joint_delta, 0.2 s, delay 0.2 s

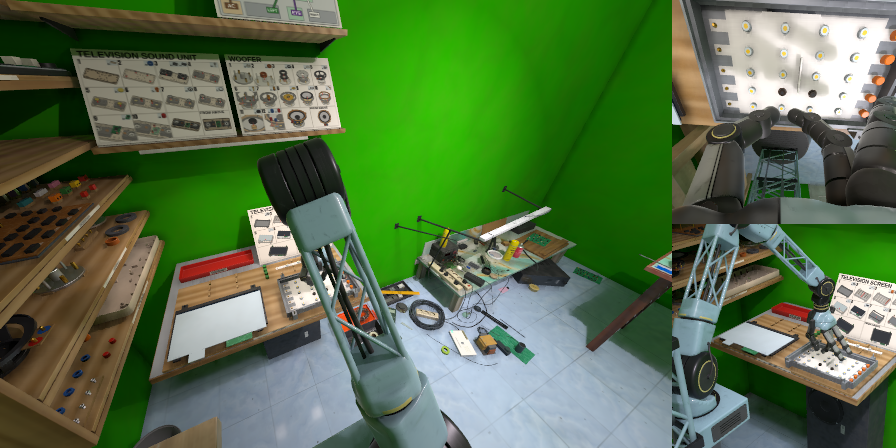R joints -18 34 -28 109 26 43 65, 688 -29 110, 2 4 -100, 0 -100 -4, 9, tips 0 -17 176, 30 120 161, 0 15 178, -30 121 160. Torso joints 505. Base. Camera 22 166 838, 77 -34 -54, -40 -91 0

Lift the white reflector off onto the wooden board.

R516509499483497520491499t500500500i500503497m500500500r500504496 B500500500
